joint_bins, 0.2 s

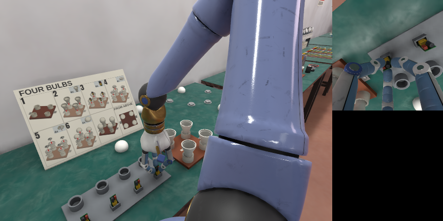R joints -113 -34 -127 130 -46 38 -12, 378 -128 53, 0 0 -100, 84 54 0, 13, tips 0 -14 146, 13 8 146, -12 7 147. Torso joints 497. Base. Camera 24 125 491, 68 -57 -47, -65 -76 -2

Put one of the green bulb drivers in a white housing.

128 128 128 128 128 128 128 8 128 130 128 126 126 128 130 127 128 128 128 128 128
